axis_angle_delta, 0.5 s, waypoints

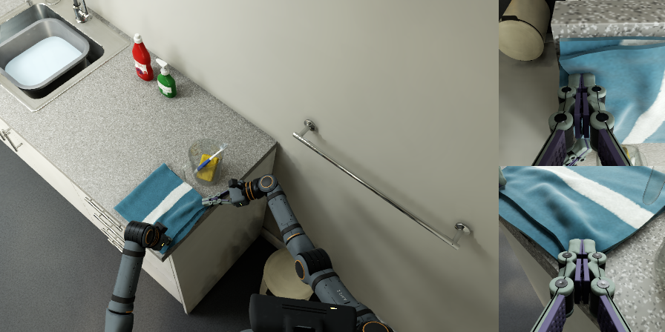R 630 174 22, -1 93 -38, 100 2 0, 0. L 497 312 25, 27 -26 -93, 70 71 0, 0. Camera -105 162 1505, 50 -8 -86, -9 -100 5

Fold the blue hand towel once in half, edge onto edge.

right position: 0.0 0.0 -0.2; rotation: -0.96 0.28 -0.04 0.2
left position: -1.2 1.1 0.0; rotation: -0.06 0.99 0.11 0.2; gripper: 0.0
